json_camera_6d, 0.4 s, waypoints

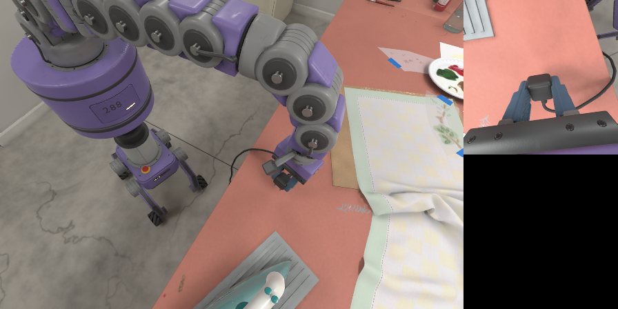R 134 65 578, -11 56 82, -68 -65 35, 35. Base. Camera 1499, 1 -48 -88
{"arm": {"position": [0.134, 0.065, 0.578], "rotation": [-0.726, 0.520, -0.450, -0.678, -0.648, 0.346], "gripper": 0.035}, "base": [0.000, 0.000, 0.000]}

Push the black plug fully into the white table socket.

{"arm": {"position": [0.120, 0.020, 0.567], "rotation": [-0.498, 0.651, -0.573, -0.864, -0.431, 0.262], "gripper": 0.000}, "base": [0.000, 0.000, 0.000]}
